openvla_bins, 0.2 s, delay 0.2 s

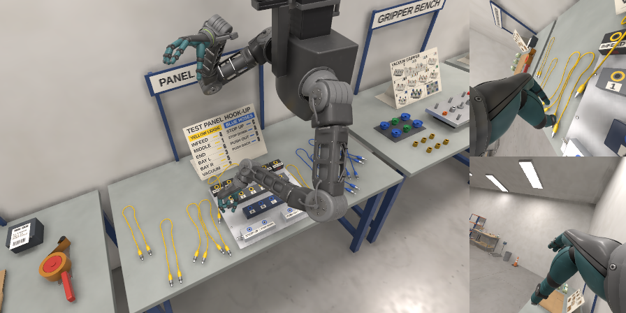R -151 -272 863, -24 97 -6, -59 -19 -78, 96, tips 15 -12 123, 21 106 124, 4 106 125, -13 107 122. L -28 230 1200, 7 93 35, 100 -5 -5, 14, tips 15 -26 124, 15 -67 125, 7 -43 74, -10 -40 66. Base. Camera 1109, -9 -73 -68

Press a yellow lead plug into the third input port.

128 128 128 128 128 128 255 128 128 128 128 128 128 128 128 128 128 128 128 126 147 121 105 118 112 38 128 128 128 128 128 128 128 128 128 128 128 128 128 128 128
